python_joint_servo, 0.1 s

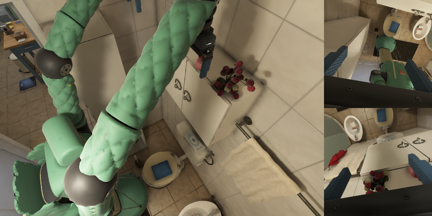R joints 167 8 -146 58 -16 115 -153, 631 -118 1605, 1 0 -100, 2 100 0, 110. L joints 169 -10 146 60 16 115 155, 615 346 1606, 0 0 -100, 0 -100 0, 110. Torso joints 945. Camera 352 -458 1990, 23 50 -83, 88 -47 -4
right.servo_j([2.918, 0.144, -2.544, 1.004, -0.273, 2.001, -2.674])
right.gripper.move(0.110)
left.servo_j([2.949, -0.174, 2.555, 1.045, 0.279, 2.008, 2.702])
left.gripper.move(0.110)
torso.move(0.945)

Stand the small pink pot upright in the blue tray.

right.servo_j([2.910, 0.166, -2.502, 1.012, -0.290, 1.969, -2.558])
left.servo_j([2.947, -0.173, 2.556, 1.042, 0.280, 2.010, 2.703])
